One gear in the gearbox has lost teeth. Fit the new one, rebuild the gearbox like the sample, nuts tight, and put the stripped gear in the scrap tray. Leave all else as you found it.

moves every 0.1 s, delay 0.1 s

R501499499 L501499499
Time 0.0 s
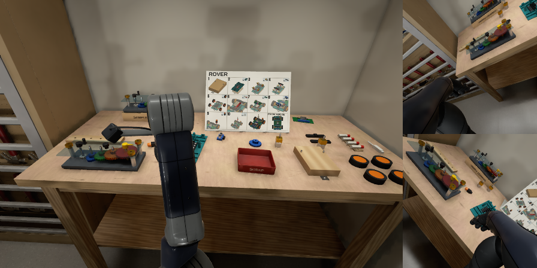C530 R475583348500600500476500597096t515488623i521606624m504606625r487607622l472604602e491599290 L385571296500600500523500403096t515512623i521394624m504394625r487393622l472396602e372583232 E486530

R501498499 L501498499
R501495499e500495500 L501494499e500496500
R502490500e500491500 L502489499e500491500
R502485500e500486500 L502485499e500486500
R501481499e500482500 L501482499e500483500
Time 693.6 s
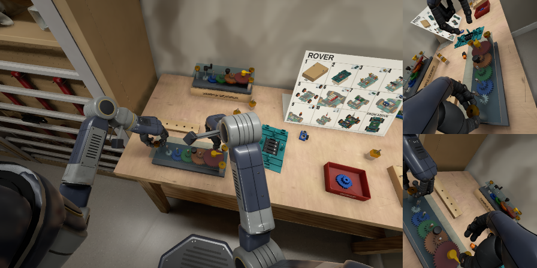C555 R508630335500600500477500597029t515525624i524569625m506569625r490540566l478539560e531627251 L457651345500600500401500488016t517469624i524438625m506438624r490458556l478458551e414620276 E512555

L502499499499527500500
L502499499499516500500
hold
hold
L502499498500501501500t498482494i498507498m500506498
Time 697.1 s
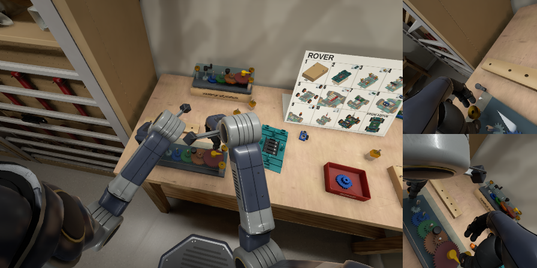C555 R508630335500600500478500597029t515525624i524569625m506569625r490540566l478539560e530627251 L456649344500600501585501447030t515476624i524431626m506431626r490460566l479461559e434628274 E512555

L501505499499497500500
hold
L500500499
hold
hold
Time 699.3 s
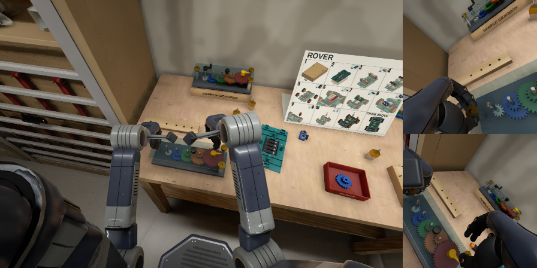C555 R508630335500600500477500597029t515525624i524569625m506569625r490540566l478539560e530627252 L456651345499600499483499401010t517466623i523442625m505440624r490458556l479459552e450632250 E512555

L500500499500540499500t499495498i500502499m501502499r500498499
L500500499500540500500t498497499i500501500m501500500l500499499e450494521
L500500499500541500500t498498500i500500499r500500501l500499500
L500500499500541499500t498499500i500499500m500499500r500501502l500500502
L500500500500541499500r500501503l500501503
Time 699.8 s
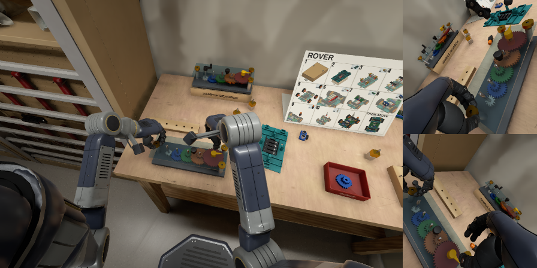C555 R508630335500600500477500597029t515525624i524569625m506569625r490540566l478539560e531627252 L457651345499600500419500442013t517468624i524440625m507439624r490457557l479458552e426628262 E512555

L500499500499541500500t499499499r500501504l500501503
L500499499499541500500t498499500i500501500m500501500l500501503
L501500499500539500500t498498500m500502500r500501503
L501499500500532500500t499494499i499504499m500503499r500500501
L501499500500523500500r500500498l500500498
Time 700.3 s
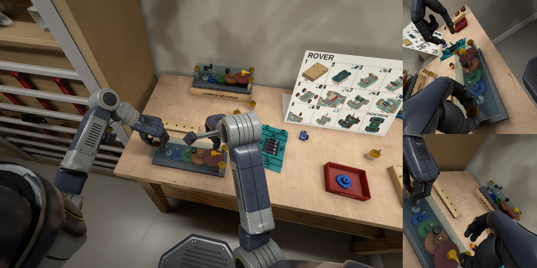C555 R508630335500600500478500597029t515525624i524569625m506569625r490540566l478539560e531627251 L457651345499600500401499511014t517469624i524440625m507439625r490459561l479460556e412617280 E512555

L501499499500512500500t498495499m500502500
Lt498497499i500502500r500500499
Lt498498499m500501500l500500501
Lr500500502
Lt498498500i500501500r500500501
Lt499499500m499500500l500500499
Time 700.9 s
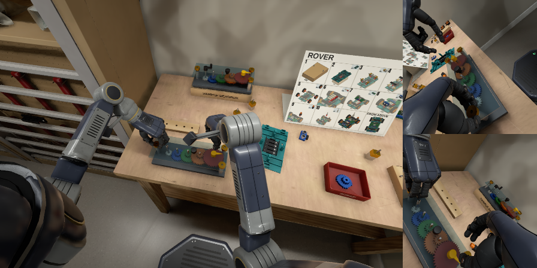C555 R508630335500600500477500597029t515525624i524569625m506569625r490540566l478539560e531627251 L457651345500600500402499521014t517469624i524440626m507440625r490459560l478460555e411615283 E512555

L501499499500500500500t500501500i500499500m500499500r500500499
Lt500502500i500498500m500498500
Lt500503500i500496500m501496500
Lt500504500i500495500m500495500
Lt499506500i500492500m500493500r500501503l500501503
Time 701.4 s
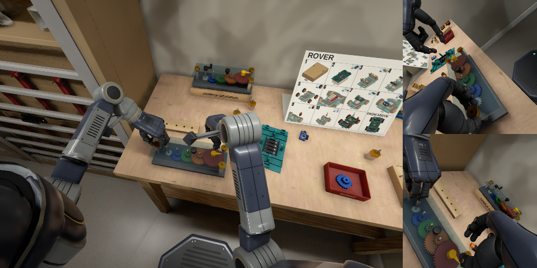C555 R508630335500600500477500597029t515525624i524569625m506569625r490540566l478539560e531627251 L457651345500600500402500521021t517473625i524437626m507436625r490459560l478460554e411615283 E512555

Lr500501504l500501504
Lt498502500r500501505l500501504
Lt499500500l500500503
L500500499500499500500t499499500r500500502
L500499499500490500500e499503492
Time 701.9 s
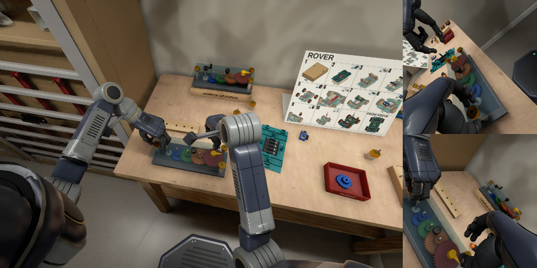C555 R508630335500600500477500597029t515525624i524569625m506569625r490540566l478539560e531627251 L457651345500600500402500521031t515476625i524430626m507431625r490460565l478461559e411615282 E512555

L500498499500480500500
Rl501500500 L501498498500468500500
L501499499500459500500
L501498499500455500500
L501498499501454500500
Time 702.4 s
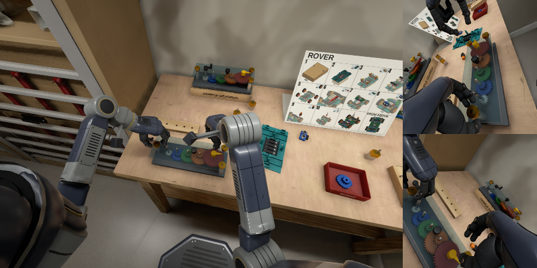C555 R508630335500600500477500597029t515525624i524569625m506569625r490540566l479539560e531627251 L457650345500600499409500458030t515476625i524430626m507431625r490460566l478461559e420625266 E512555

L501498499501455501500
L501497499500455501500
L501498499500455500500
L501499499500455501500
L502499498500456501500
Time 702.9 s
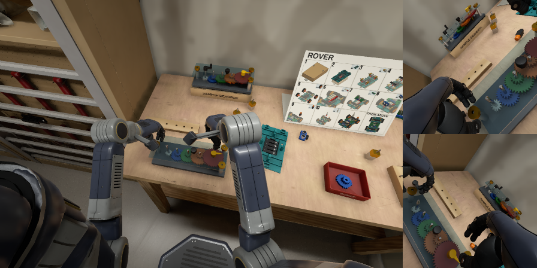C555 R508630335500600500478500597029t515525624i524569625m506569625r490540566l479539560e530627251 L456649345501600500475500403030t515476625i524430626m507431625r490460566l478461559e447632251 E512555

L502498498500457501500
L501499499500459501500
L500500499500461501500e462499523
L500501499499461500500
L499501499499458500500
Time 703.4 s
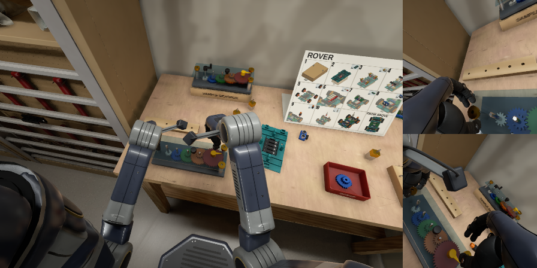C555 R508630335500600500477500597029t515525624i524569625m506569625r490540566l479539560e530627252 L456649345500600500551500414030t515476625i524430626m507431625r490460566l478461559e438631258 E512555

L501499500500461500500
L502498499501469500500
L502500498500479500500
L501503498
L500504499499498500500
